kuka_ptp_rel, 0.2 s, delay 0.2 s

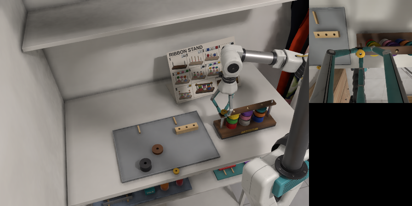R joints 102 50 -82 110 -83 101 17, 474 -161 147, 0 0 -100, -72 -69 0, 22, tips 0 -16 198, 16 5 199, -16 12 199. Torso joints 255. Base. Camera -202 530 1133, 65 -31 -70, -49 -87 -7

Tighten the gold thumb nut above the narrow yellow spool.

PTP_REL {A1 0.19, A2 -0.14, A3 -0.34, A4 0.01, A5 0.00, A6 -0.10, A7 23.05}
GRIP(7.7)
